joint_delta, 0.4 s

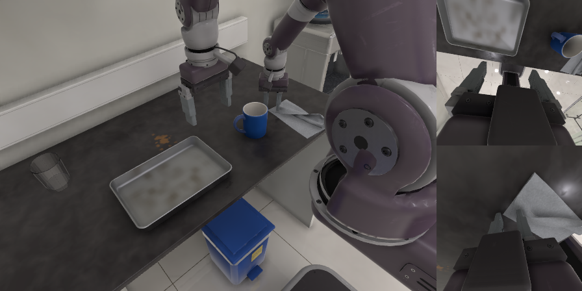R joints 3 70 27 47 0 36 48, 548 -216 23, -1 0 -100, -78 -63 1, 32. L joints -9 29 18 100 0 32 9, 450 129 235, 0 0 -100, 0 -100 0, 94. Torso joints 875. Camera 11 433 609, 59 -43 -68, -64 -76 -7

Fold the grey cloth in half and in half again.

R513358578625498440395506 L500499500501500500501500
